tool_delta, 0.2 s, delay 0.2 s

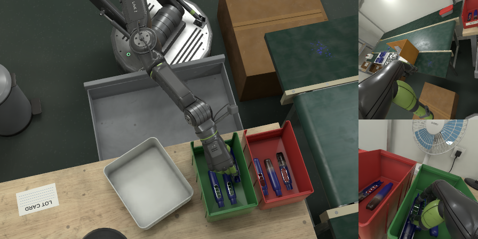R 166 1435 421, 44 89 -15, 18 -26 -95, 16, tips 15 23 125, 15 64 126, 7 45 62, -10 43 56, -22 42 51. L 203 1130 1111, 0 100 0, -85 0 53, 96, tips 15 12 123, 21 -106 124, 4 -106 125, -13 -107 122, -28 -104 102. Camera 1649, 0 93 38, 100 0 0

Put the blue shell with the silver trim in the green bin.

R495494519501501501485t500510498i501490497m500500500r500500500l500500500 L500500500500500500500
